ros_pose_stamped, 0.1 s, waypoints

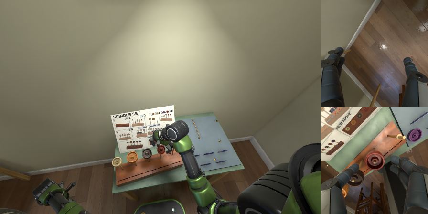R 408 -60 1028, 0 0 -100, -51 -86 0, 68, tips 0 -43 145, 12 42 147, -12 42 147. L 322 558 741, 30 29 -91, -71 -57 -42, 126, tips 0 75 145, 12 -74 147, -12 -74 147. Base. Head -9 49. Camera 110 -10 1716, 65 -10 -75, -15 -99 0
right_pose: {position: {x: 0.4083, y: -0.0604, z: 1.0275}, orientation: {x: -0.965, y: 0.262, z: -0.001, w: 0.001}}
right_gripper: {position: 0.0683}
right_thumb: {thumb_x: 0.0000, thumb_y: -0.0433, thumb_z: 0.1453}
right_index: {index_x: 0.0115, index_y: 0.0422, index_z: 0.1467}
right_middle: {middle_x: -0.0115, middle_y: 0.0419, middle_z: 0.1466}
left_pose: {position: {x: 0.3220, y: 0.5582, z: 0.7405}, orientation: {x: -0.883, y: 0.417, z: -0.075, w: 0.200}}
left_gripper: {position: 0.1261}
left_thumb: {thumb_x: 0.0000, thumb_y: 0.0752, thumb_z: 0.1454}
left_index: {index_x: 0.0115, index_y: -0.0741, index_z: 0.1465}
left_middle: {middle_x: -0.0115, middle_y: -0.0741, middle_z: 0.1465}
base: {forward: 0.0000, left: 0.0000, turn_left: 0.000}
head: {pan: -0.152, tilt: 0.850}

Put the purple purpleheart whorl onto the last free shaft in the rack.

right_pose: {position: {x: 0.4083, y: -0.0603, z: 1.0450}, orientation: {x: -0.964, y: 0.266, z: -0.001, w: 0.001}}
right_gripper: {position: 0.0684}
right_thumb: {thumb_x: 0.0000, thumb_y: -0.0436, thumb_z: 0.1453}
right_middle: {middle_x: -0.0115, middle_y: 0.0421, middle_z: 0.1465}
left_pose: {position: {x: 0.3215, y: 0.5581, z: 0.7409}, orientation: {x: -0.883, y: 0.417, z: -0.075, w: 0.200}}
base: {forward: 0.0005, left: 0.0003, turn_left: 0.000}
